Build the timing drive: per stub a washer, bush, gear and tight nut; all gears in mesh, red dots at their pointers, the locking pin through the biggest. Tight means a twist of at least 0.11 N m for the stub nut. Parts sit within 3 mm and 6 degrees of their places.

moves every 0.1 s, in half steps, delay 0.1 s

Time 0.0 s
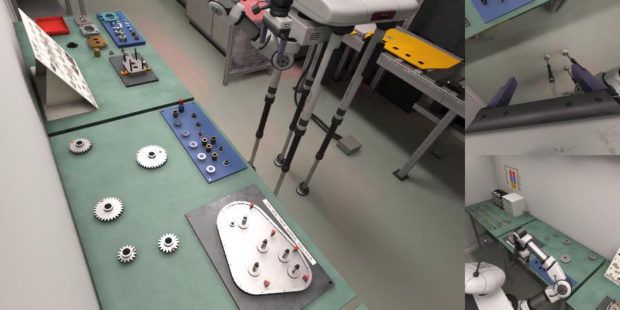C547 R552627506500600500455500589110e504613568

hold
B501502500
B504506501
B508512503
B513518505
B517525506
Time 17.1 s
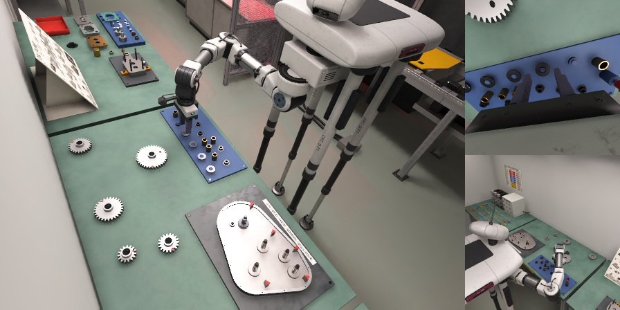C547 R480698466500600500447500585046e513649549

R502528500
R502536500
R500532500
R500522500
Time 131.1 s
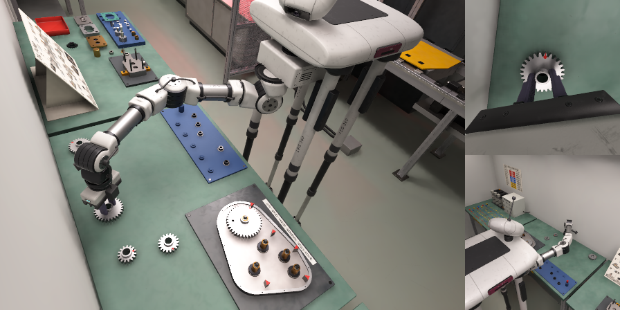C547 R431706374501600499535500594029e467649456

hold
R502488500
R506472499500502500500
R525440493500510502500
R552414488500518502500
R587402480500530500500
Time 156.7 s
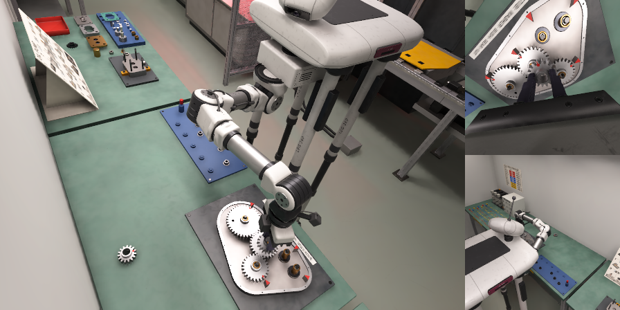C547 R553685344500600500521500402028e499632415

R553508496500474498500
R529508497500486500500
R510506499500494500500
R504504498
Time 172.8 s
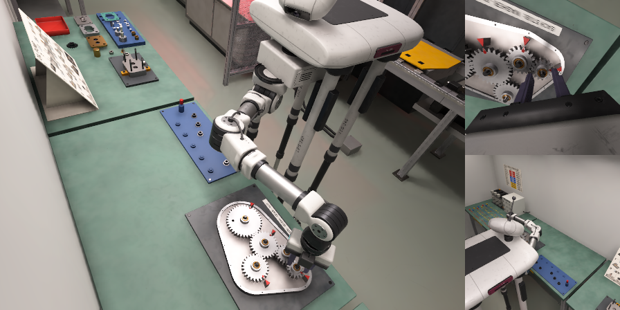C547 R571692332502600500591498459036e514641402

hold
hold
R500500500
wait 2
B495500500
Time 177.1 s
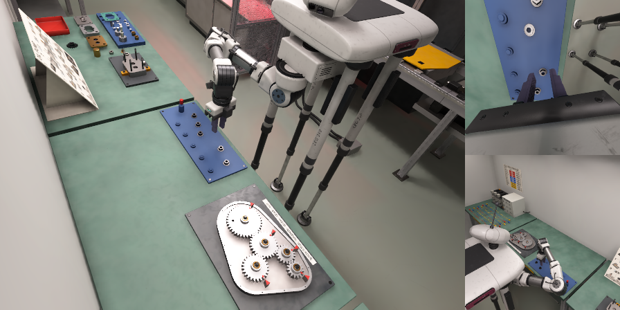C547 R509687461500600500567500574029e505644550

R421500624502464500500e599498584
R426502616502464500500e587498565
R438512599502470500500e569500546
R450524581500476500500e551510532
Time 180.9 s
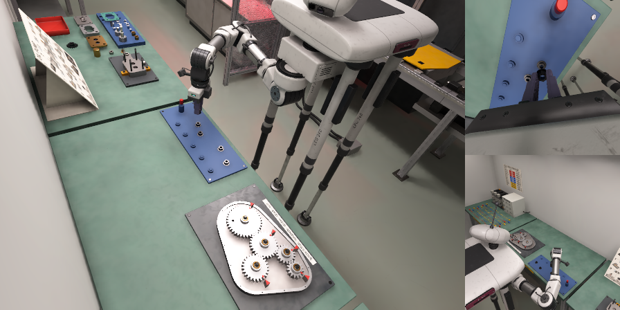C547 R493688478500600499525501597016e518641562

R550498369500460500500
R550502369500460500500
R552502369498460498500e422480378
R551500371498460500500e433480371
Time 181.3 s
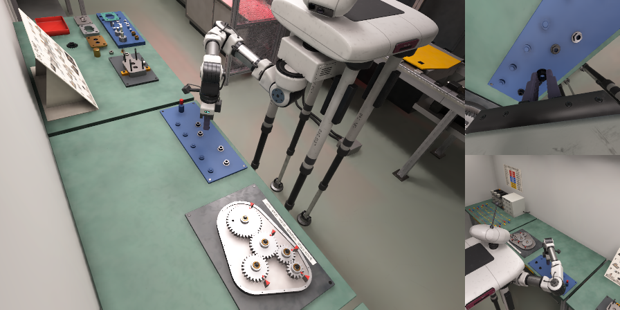C547 R503687452500600500497500600016e500636539

R549500371498460500500e443482364
R550500369498460500500
R550500369500460500500
R549500371500460500500
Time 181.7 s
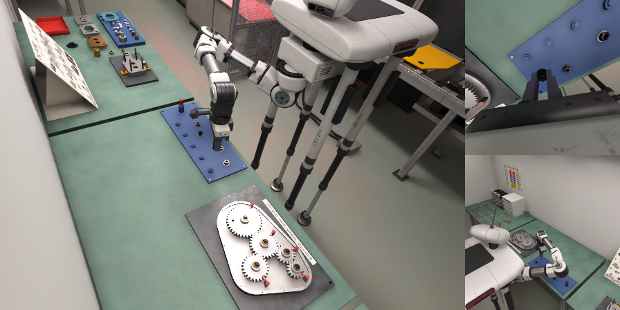C547 R513687427501600500470500595016e490633510

R549502371498460500500
R547502371498460500500
R547500371498460502500
R547500371498460502500
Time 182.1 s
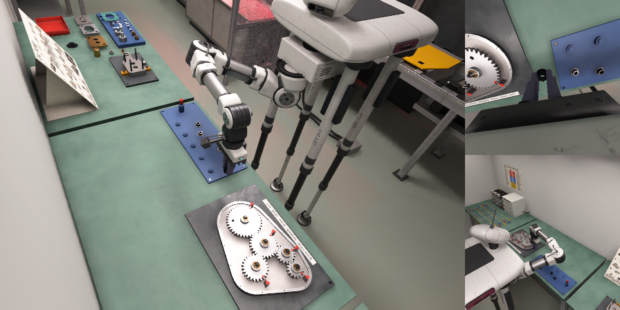C547 R522687404501600500448500585016e489634488

R547500375498462500500
R544502384500464500500
R536502403500470500500
R525502424498476502500
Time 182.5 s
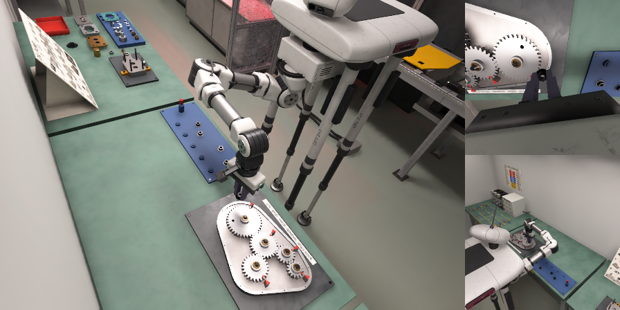C547 R532687380501600501427500568016e495635461

R514502451498486502500
R507504475498492500500
R501502490
hold
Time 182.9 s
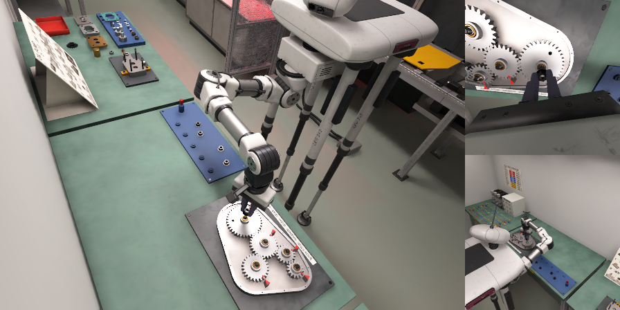C547 R536688368500600500419500559016e499637451

hold
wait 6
R500502500
R500506500
R500510500
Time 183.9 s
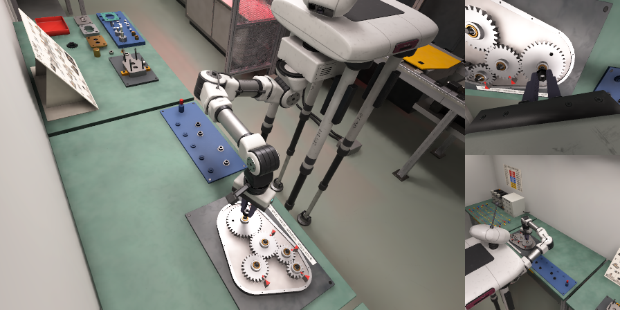C547 R536688368501600500419501559016e499637450

R500512500
R500512500
R500512500
R500512500
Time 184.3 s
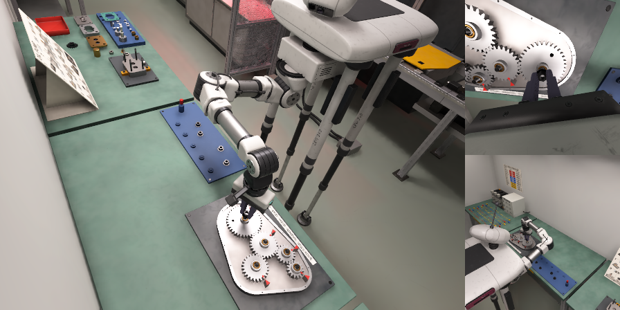C547 R536690368501600500419501559016e499638450

R500512500
R500512500
R500510500
R500508500
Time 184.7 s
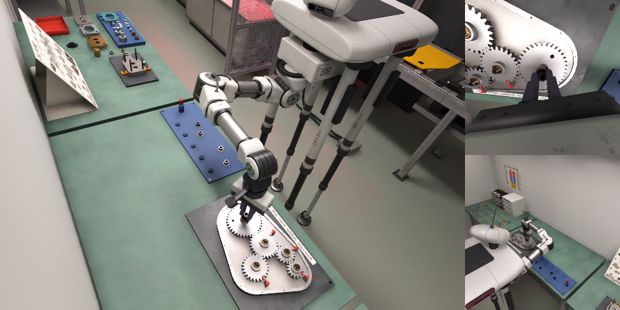C547 R536692368501600500419501559016e499639450

R500504500
hold
hold
R500504500500550500500
R500502500500600500500
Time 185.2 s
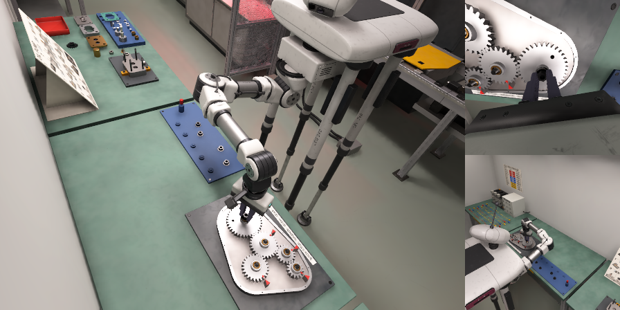C547 R536693368501600500419501559016e499640450

R500502500500628500500e508470503
R500502500500630500500
R500502500500630500500
R500502500500630500500
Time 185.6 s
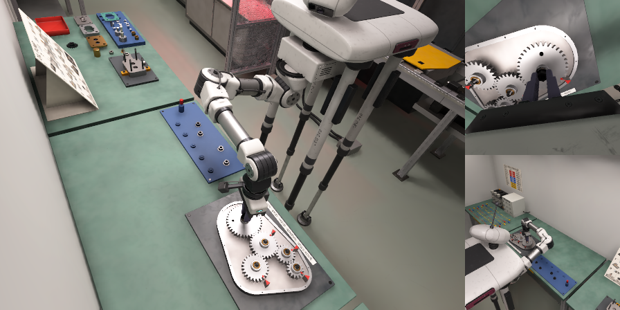C547 R536693368501600500482500598016e500635451

R500502500500628500500e502494500
R500500500500628500500
R500500500500630500500e498504500
R500500500500630500500e498506500
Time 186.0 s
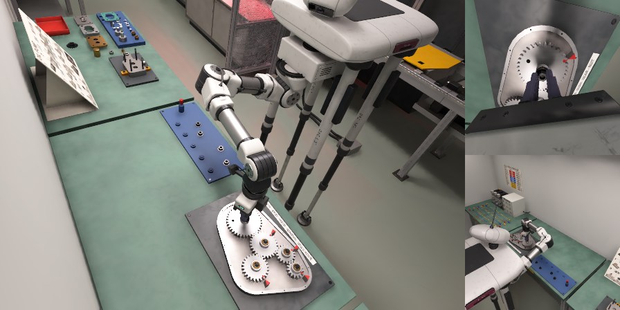C547 R536693368501600500573499568016e501632451

R500500500500630500500
R500500500500630500500e500500500
R500500500500630500500e498502500
R500500500500628500500
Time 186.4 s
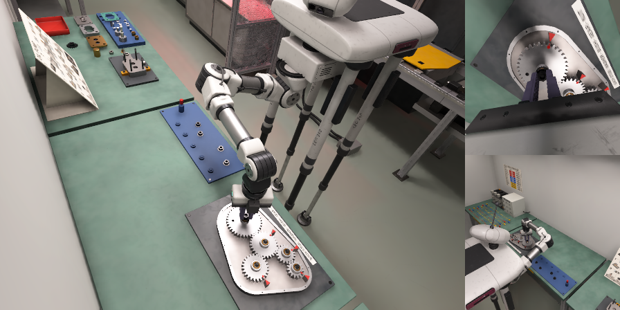C547 R536693368501600500600499496016e501632451

R500500500500628500500e500500500
R500500500500630500500
R500500500500630500500e498506500
R500500500500630500500e498506500
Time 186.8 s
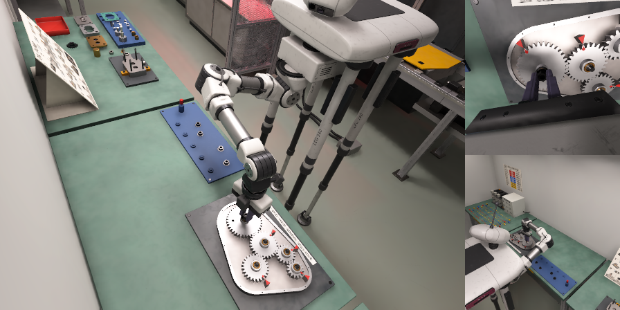C547 R536693368501600499550499413016e501631452

R500500500500630500500
R500500500500630500500
R500500500500630500500
R500500500500622500510
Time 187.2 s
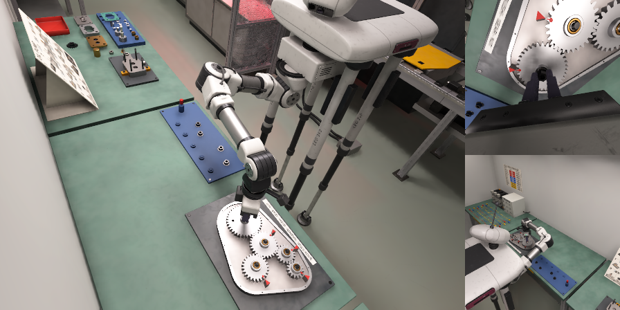C547 R536693368501600499464500407016e502628452

R500500500500580500508
R500500500500534500500
hold
hold
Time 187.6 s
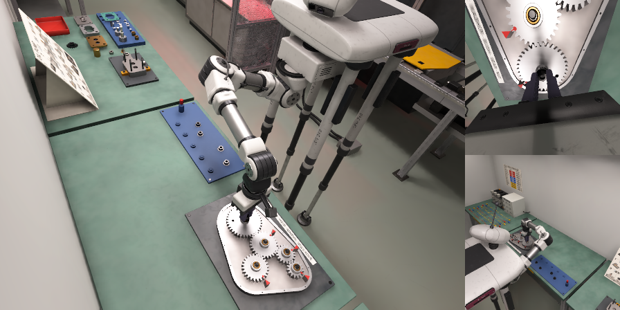C547 R536693368501600500425501434026e503625452

hold
R500498500500492500500
R500498500500450500500
R500496500500406500500
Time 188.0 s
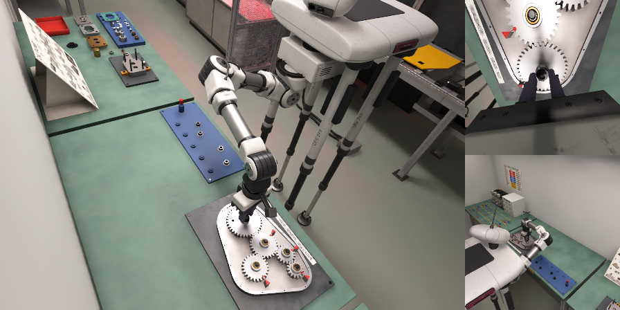C547 R536693368501600500428500430024e503626452

R500498500500380500500
R500500500500376500500e486536496
R500500500500374500500
R500500498500374500500
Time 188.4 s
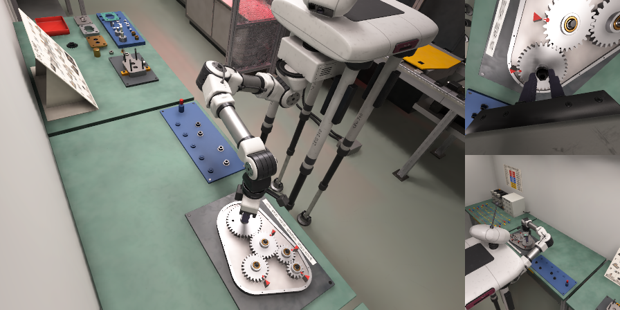C547 R536693368501600499501499400024e500633451

R500500500500374500500
R502502500500374500500
R500502500500374500500
R500500500500372500500
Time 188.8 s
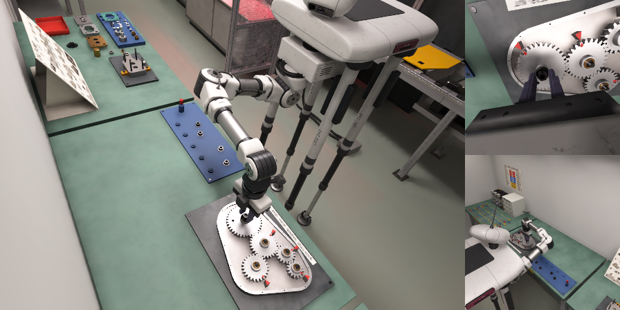C547 R536693368502600500570499428024e499637451

R500500500500372500500
R502500500500374500500
R502502500500374500500e497526494
R500500500500374500500
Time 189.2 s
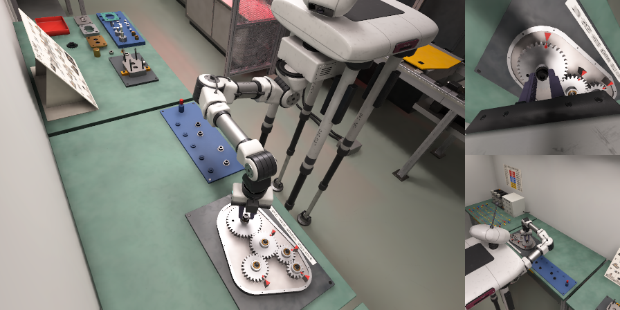C547 R536693368501600500598499519024e498642450

R500500500500374498500
R500500500500374498500
R500500500500374500500
R500500500500374500500
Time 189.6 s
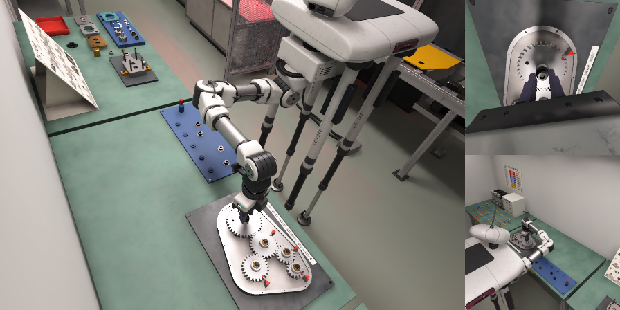C547 R536693368502600500549499587024e498646449

R500500500500374500500
R500502500500374500500
R500500500500374500500e498520498
R500500500500374500500
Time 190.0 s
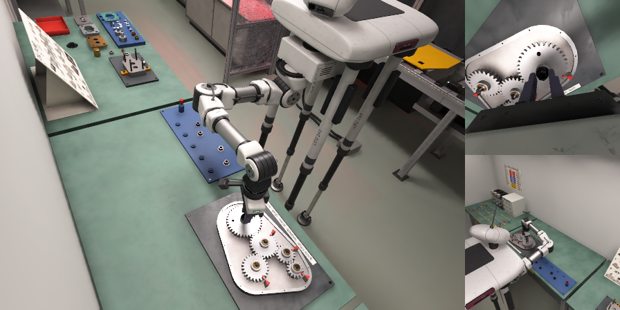C547 R536693368501600500465500594024e498649448

R500500500500374500500e500502500
R500500500500382500476e502480502
R500500500500422500500
R500500500500466500500
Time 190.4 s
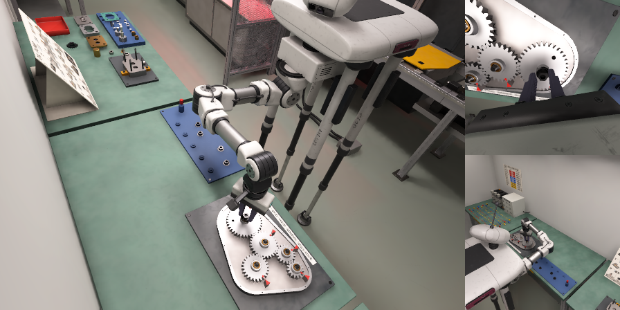C547 R536693368501600500411501545024e498649448

hold
hold
hold
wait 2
R500500500500550500500
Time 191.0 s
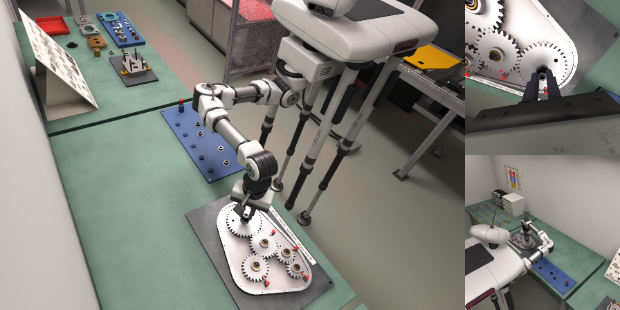C547 R536692368500600500405500531016e498648449

R500500500500598500500
R500500500500624500500
R500500500500626500500
R500500500500626500500
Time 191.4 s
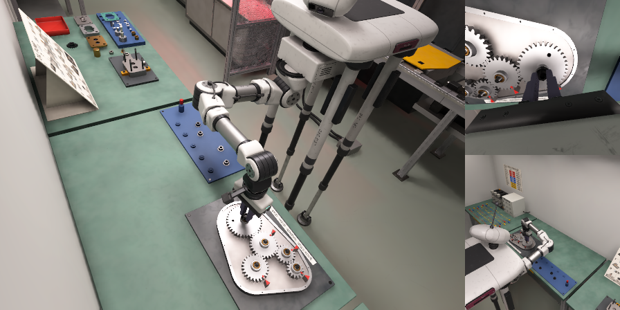C547 R536693368501600500451500587016e498645449

R500500500500626500500
R500500500500626500500
R500500500500626500500
R500500500500626500500
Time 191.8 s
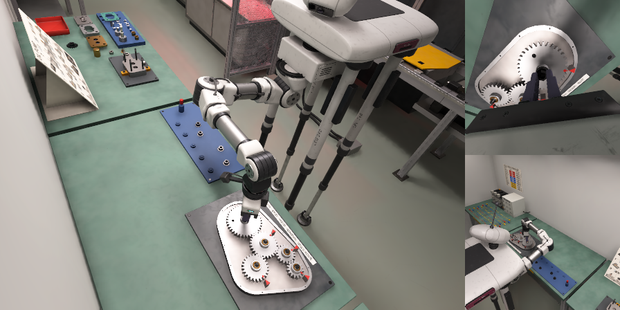C547 R536693368501600500535499594016e498641450

R500500500500626500500
R500500500500626500500
R500500500500626500500
R500500500500626500500
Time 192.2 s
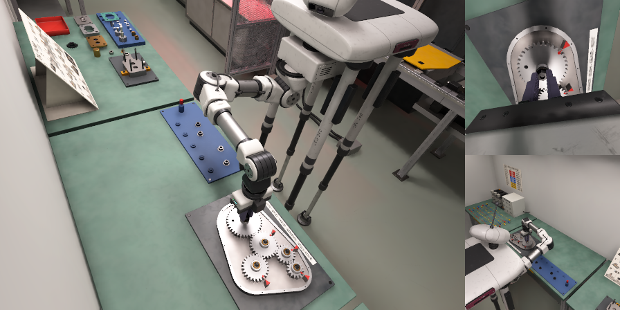C547 R536693368502600500594498534016e499637451

R500500500500626500500
R500500500500626500500
R500500500500626500500e504486502
R500500500500626500500e502494500
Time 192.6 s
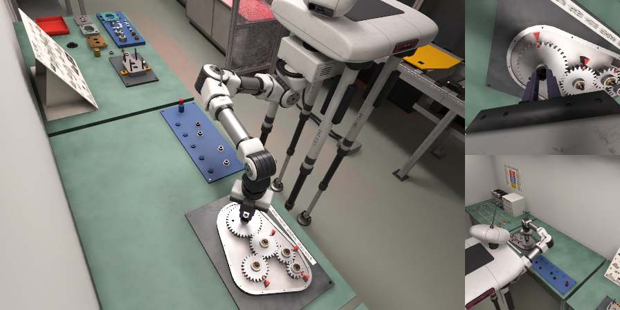C547 R536693368502600499586498449016e500632452

R500500500500626500500
R500500500500626500500e500502498
R500500500500626500500
R500500500500626500500e498506498
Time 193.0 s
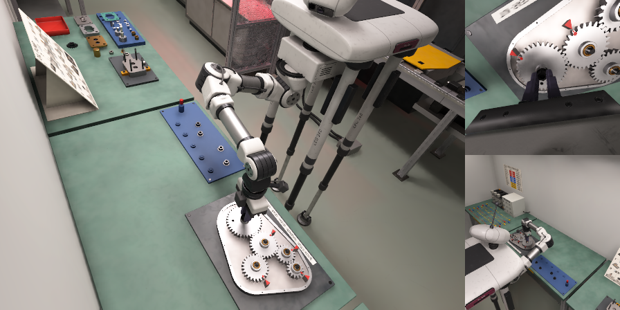C547 R536693368501600499517499401016e501632452

R500500500500626500500e498508498
R500500500500626500500
R500500500500618500510
R500500500500578500508
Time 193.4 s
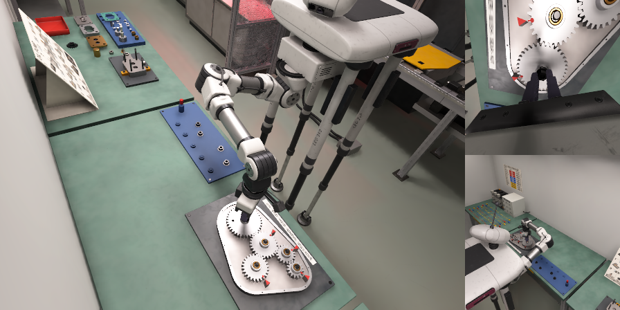C547 R536693368500600499437500422016e501630452

hold
hold
hold
hold
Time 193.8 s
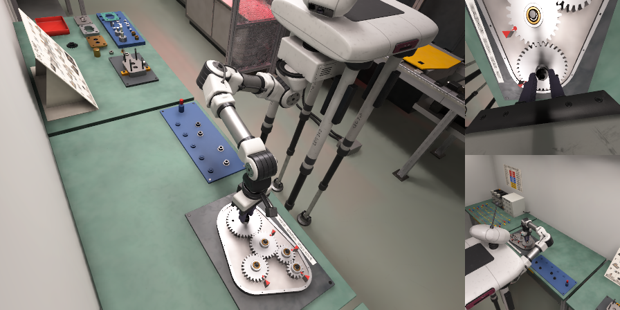C547 R536693368501600499427500432024e502629452

R500500500500492500500
R500500500500452500500
R500500500500406500500
R500500500500380500500
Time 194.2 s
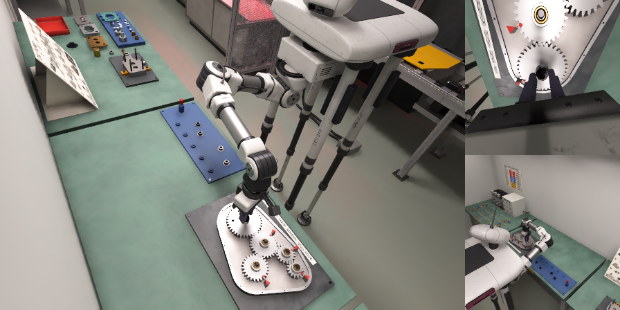C547 R536693368501600499451500413024e501631452

R500500500500374500500
R500500500500374500500e491534495
R502500500500374500500
R500502500500374500500
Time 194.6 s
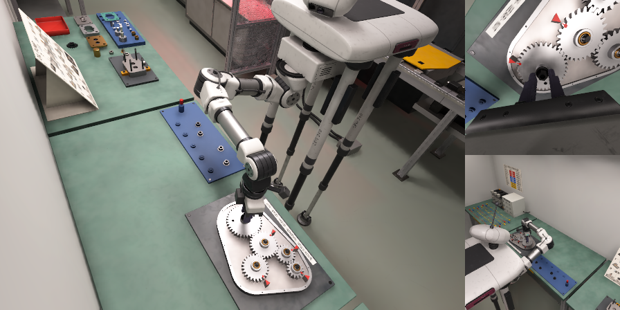C547 R536693368501600499535499406024e499638451

R500502500500374500500
R500500498500374500500
R502500500500374500500
R502500500500374500500
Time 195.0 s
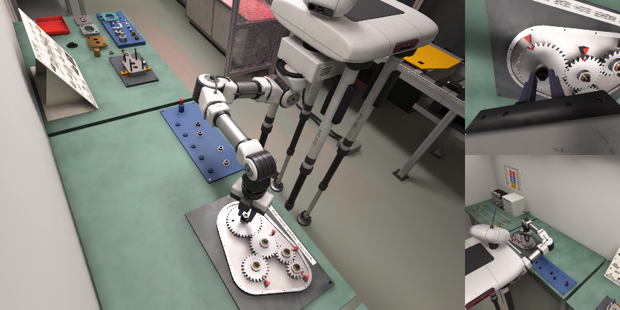C547 R536693368502600499594498466024e498642450

R502500500500374500500
R500500500500374500500e499524492
R500502500500374500500
R500502500500374500500
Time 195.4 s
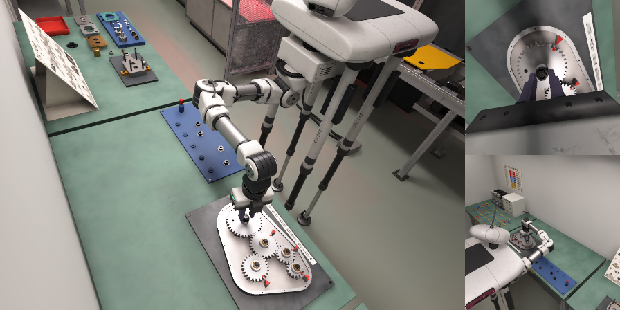C547 R536693368502600500586499550024e498646449

R500500500500374500500
R500500500500374500500
R500500500500374500500
R500500500500372500500
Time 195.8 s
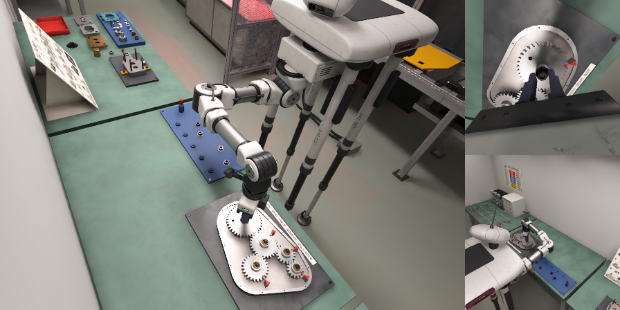C547 R536693368501600500517500599024e498649449

R500500500500372500500
R500500500500374500500
R500500500500374500500e500490504
R500500500500374500500
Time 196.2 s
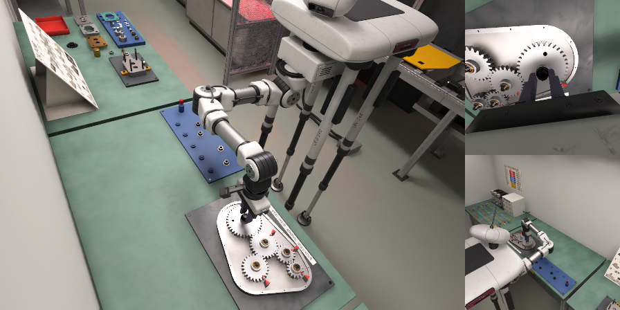C547 R536693368501600500435501576024e498650448

R500498500502382500476
R500500500502422500500
hold
R500500502500494500500
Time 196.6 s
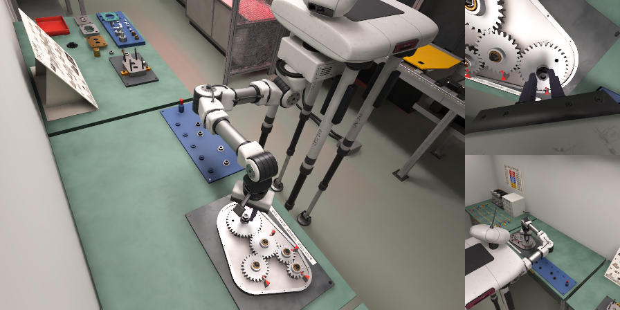C547 R536693368500600500405500530021e498649448

R502500500
hold
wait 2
R502500500500550500500
R502500500500598500500
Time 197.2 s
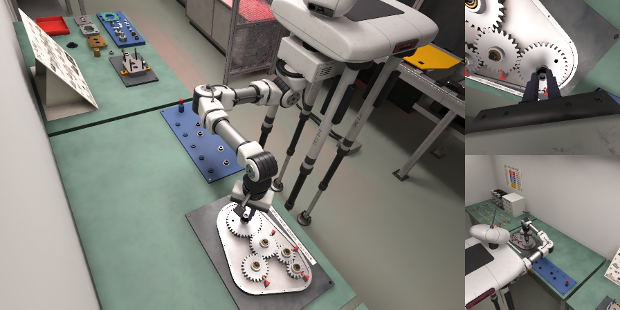C547 R536693368500600500405500531016e498649448

R502500500498624500500
R502500500498626500500
R502500500500628500500
R502500500500628500500
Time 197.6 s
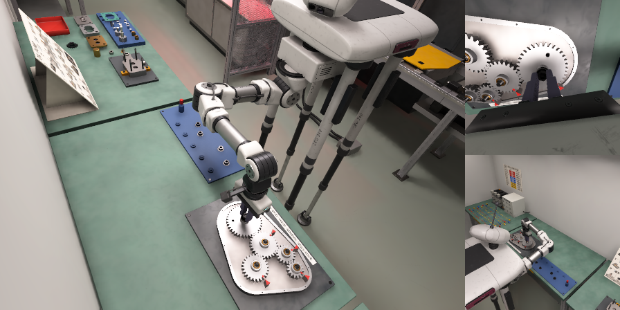C547 R536693368501600500458500591016e498646449

R502500500500628500500
R502500500500628500500
R502500500500628500500
R500500500500626500500
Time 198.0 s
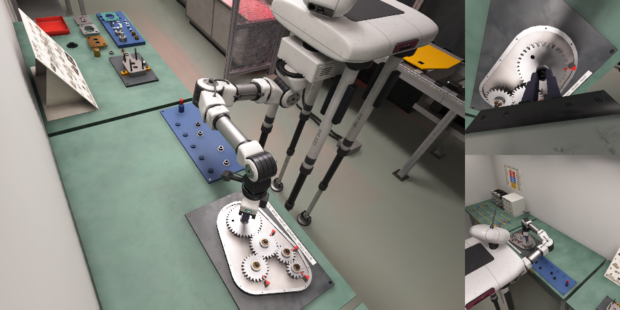C547 R536693368501600500534499594016e498643449

R500500500500626500500
R500500500500626500500
R500500500500626500500
R500500500500626500500
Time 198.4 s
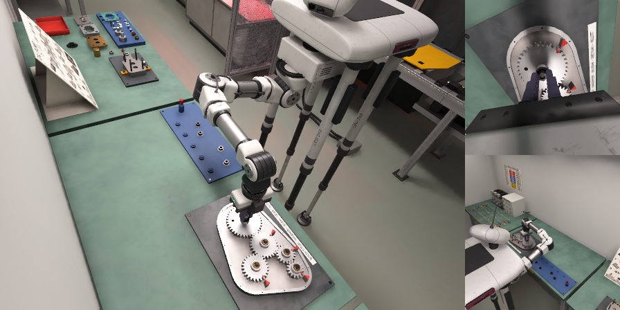C547 R536693368502600500594498535016e499639450

R500500500500626502500
R500500500500626502500
R500498500500626500500
R500498500500626500500e502492500
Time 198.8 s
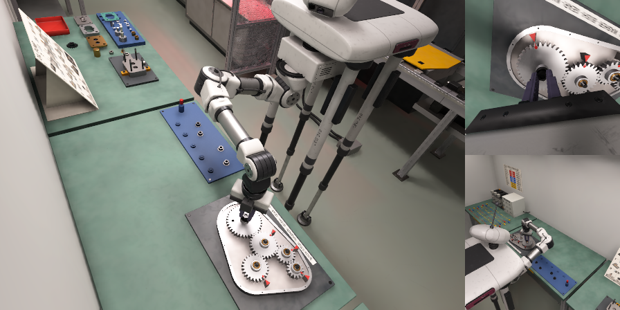C547 R536693368501600499581498441016e500632452

R500498500500626500500e498506498
R500498500500626500500
R500498500500628500500e502498498
R500498500500628500500e502498498
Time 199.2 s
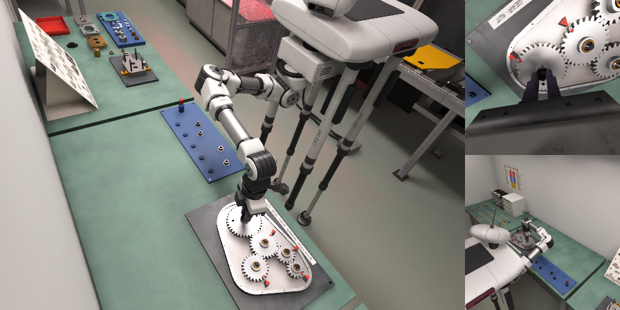C547 R536693368501600499518499402016e500632452

R500498500500626500500
R500498500500618500510
R500498500500578500508
hold
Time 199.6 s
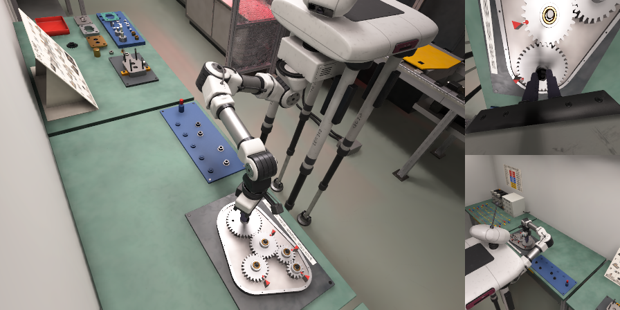C547 R536693368501600499437500422016e501630452

R500498500500506500500
R500500500500492500500
R500500500500452500500
R500502500500406500500
